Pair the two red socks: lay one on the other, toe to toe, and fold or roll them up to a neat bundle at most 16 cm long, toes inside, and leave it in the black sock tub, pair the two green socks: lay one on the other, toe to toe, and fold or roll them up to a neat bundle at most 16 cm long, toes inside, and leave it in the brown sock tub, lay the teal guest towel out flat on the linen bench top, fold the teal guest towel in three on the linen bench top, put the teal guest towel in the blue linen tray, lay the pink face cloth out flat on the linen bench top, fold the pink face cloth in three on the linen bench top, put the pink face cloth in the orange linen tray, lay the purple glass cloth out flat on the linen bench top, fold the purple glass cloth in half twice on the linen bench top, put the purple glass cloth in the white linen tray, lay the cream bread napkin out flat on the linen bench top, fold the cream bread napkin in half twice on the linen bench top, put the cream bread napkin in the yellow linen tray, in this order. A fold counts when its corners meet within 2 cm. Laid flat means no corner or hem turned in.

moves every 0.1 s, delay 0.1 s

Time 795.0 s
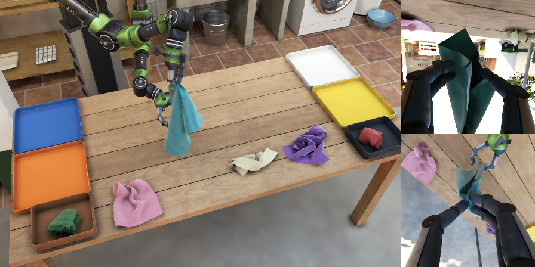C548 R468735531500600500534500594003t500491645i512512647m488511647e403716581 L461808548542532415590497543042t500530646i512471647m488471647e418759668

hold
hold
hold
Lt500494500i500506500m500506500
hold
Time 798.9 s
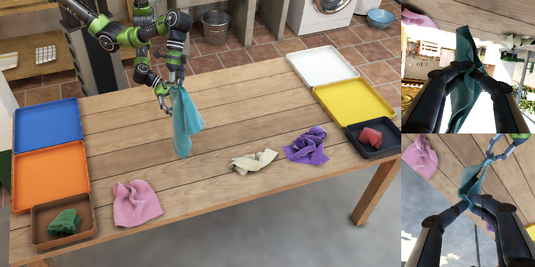C548 R470736528503600496530503595003t500491645i512512647m488511646e403717581 L460799558537539415590509543000t500508646i512496648m488495648e418760681

R509509488495495496500 L498458527500501517500
R509510488494495496500 L498457523500501517500
R510512488494495496500 L498455520500502518500
R510514488494495496500 L499455517499502518500
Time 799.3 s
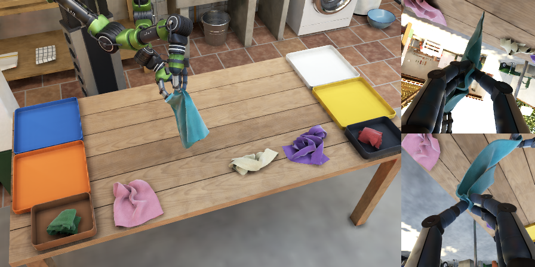C548 R473739524507599490525507596003t500491645i512512647m488511646e402718581 L459786566528545415587526542000t500508646i512496648m488495648e417759691

R511516489494494497500 L499455515498502519500
R512519489494494497500 L500456513497501519500
R512522489494494497500 L500457511497501518500
R512524489495494497500 L501459509497501517500
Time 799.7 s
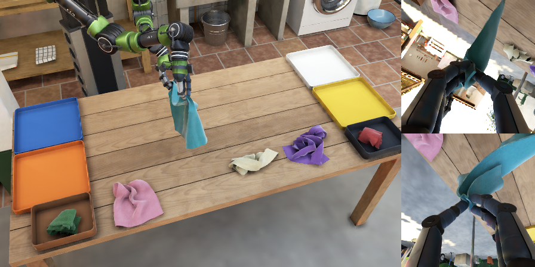C548 R478744521511598485519513597003t500491645i512512647m488511646e401720581 L459772571517548414580545540000t500508646i512496648m488494648e415759693

R512523490495495497500 L501462507497501516500
R510519492496496497500 L501468504497501513500
R508515494497497498500 L500475503498501510500
R505509497498498498500 L499484502499501506500
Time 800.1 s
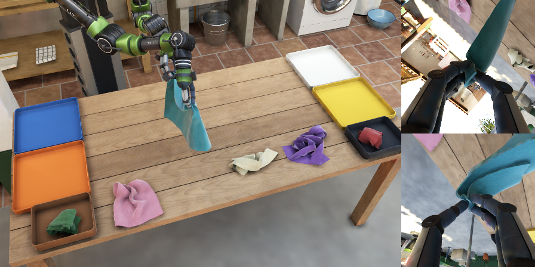C548 R482752517515597481515517597003t500491645i512512647m488511646e400721582 L460760573508547412571559538000t500508646i512496648m488494648e415759690

hold
R499501500
hold
hold
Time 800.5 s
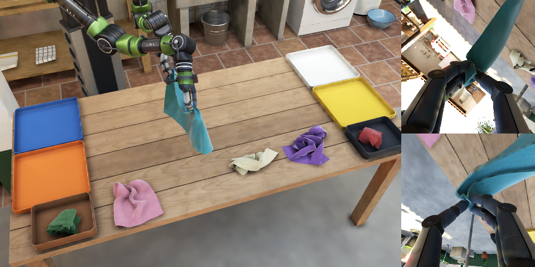C548 R483754517516597480514518597003t500491645i512512647m488511646e400721582 L460758573506546412569562537000t500508646i512496648m488494648e416760688

hold
hold
hold
hold
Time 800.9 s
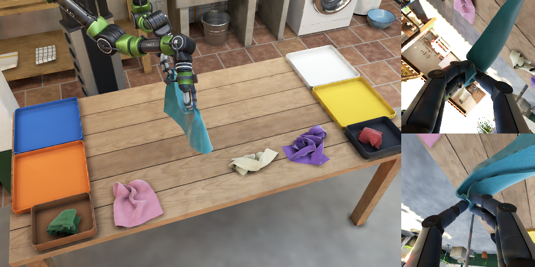C548 R483754516516597480514518597003t500491645i512512647m488511646e400721582 L460758573506546412569562537000t500508646i512496648m488494648e416760688

hold
hold
hold
Rt500504498i500497498m500497499
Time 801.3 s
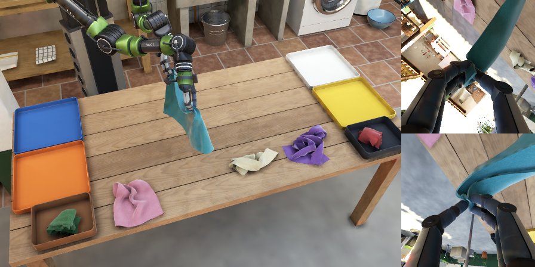C548 R483754517516597480514518597003t500491645i512512647m488511646e400721582 L460758573506546412569562537000t500508646i512496648m488494648e416760688

Rt500491500i500509500m500509500
Rt500476501i500521501m500522501
Rt500472500i500525500m500525500
Rt500478500m500519500
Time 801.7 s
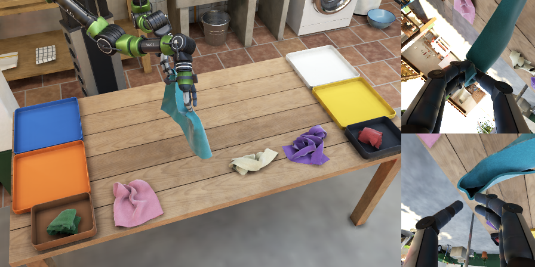C548 R483754516516597480514518597029t500477646i512524647m488523647e400721582 L460758573506546412569562537000t500508646i512496648m488494648e416760688

Rt500489499
hold
Ri500501500
Rm500501500
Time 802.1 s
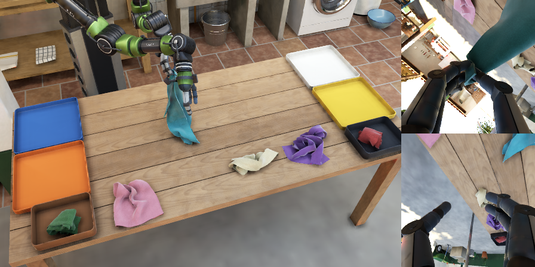C548 R483754517516597480514518597059t500461645i512538646m488537647e400721582 L460758573506546412569562537000t500508646i512496648m488494648e416760688

hold
hold
hold
hold
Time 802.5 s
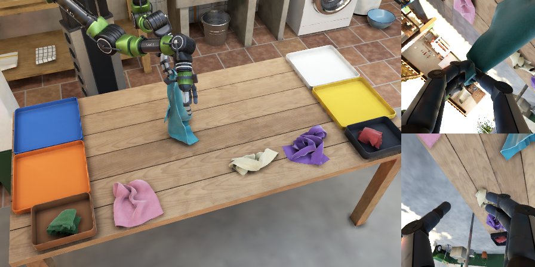C548 R483754517516597480514518597059t500461645i512538646m488537647e400721582 L460758573506546412569562537000t500508646i512496648m488494648e416760688

hold
hold
R496497499499500500500 L501495500499500502500
R492494497498500499500 L503491499499500504500
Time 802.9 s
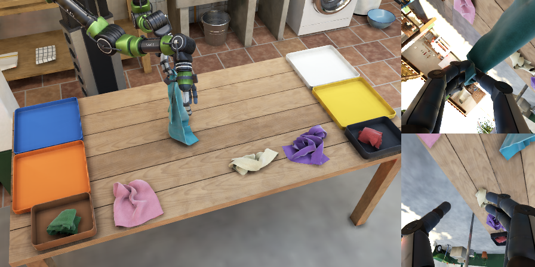C548 R483754516516597480514518597059t500461645i512538646m488537647e400721582 L460758573506546412569562537000t500508646i512496648m488494648e416760688

R488492494496500498500 L507485497498500506500
R484490492495500497500 L509481495498500508500
R482489490495500496500 L511477494498500509500
R481488490495500496500 L512476494498500510500
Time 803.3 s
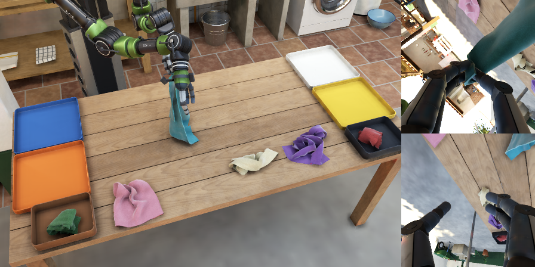C548 R480751514518595476514522597060t500461645i512538646m488537647e397724582 L462753572503545411564568536000t500508646i512496648m488494648e417760684

R482488491495500496500 L512476494498500510500
R482488491495500496500 L512476494498500510500
R483489492495500496500 L511477495498500509500
R484490492495500496500 L510479496498500508500
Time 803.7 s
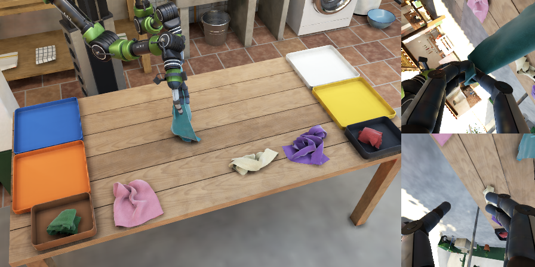C548 R475747511523593471515526595060t500461645i512538646m488537647e393729582 L466746570498543410556575534000t500508646i512496648m488494648e422759676

R486492493 L508483497498500507500
R489493495497500498500 L506487498498500505500
L503491499
R496497499 L501495500499500502500
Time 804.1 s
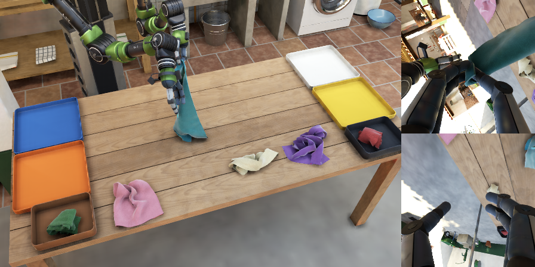C548 R471745508526591467516529594060t500461645i512538646m488537647e389732582 L469741569495541409551580533000t500508646i512496648m488494648e426759670

hold
hold
hold
hold
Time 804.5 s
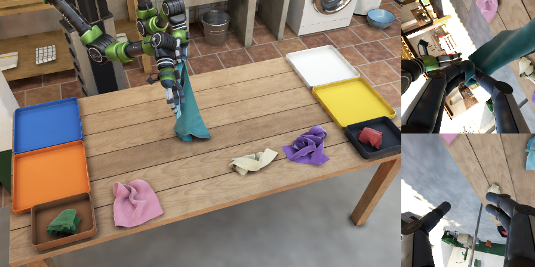C548 R470745508526591467516530594060t500461645i512538646m488537647e389733582 L470740569494540409549581532000t500508646i512496648m488494648e427758669

hold
hold
hold
hold
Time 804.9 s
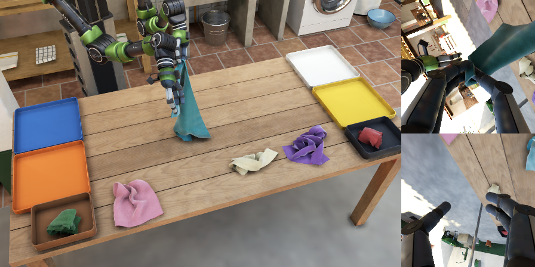C548 R470745508526591467516530594060t500461645i512538646m488537647e389733582 L470740569494540409549581532000t500508646i512496648m488494648e427758669

hold
hold
hold
hold
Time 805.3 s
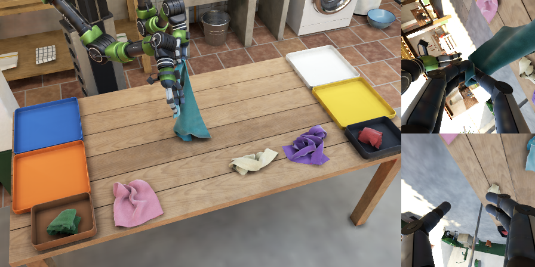C548 R470745508526591467516530594060t500461645i512538646m488537647e389733582 L470740569494540409549581532000t500508646i512496648m488494648e427758669

hold
hold
hold
hold
